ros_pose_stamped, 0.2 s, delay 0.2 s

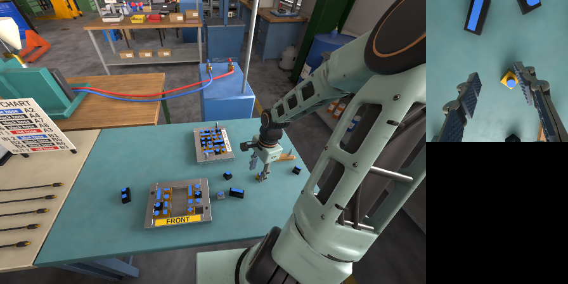R 385 -90 103, -1 1 -100, 95 30 -1, 55. Base. Camera 0 129 702, 69 -6 -72, -8 -100 0
pose: {position: {x: 0.3854, y: -0.0895, z: 0.1029}, orientation: {x: -0.590, y: -0.807, z: 0.000, w: 0.007}}
gripper: {position: 0.0552}
base: {forward: 0.0000, left: 0.0000, turn_left: 0.000}

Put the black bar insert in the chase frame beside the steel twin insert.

pose: {position: {x: 0.4167, y: -0.1962, z: 0.1017}, orientation: {x: -0.774, y: -0.633, z: 0.002, w: 0.005}}
base: {forward: -0.0001, left: 0.0002, turn_left: 0.000}
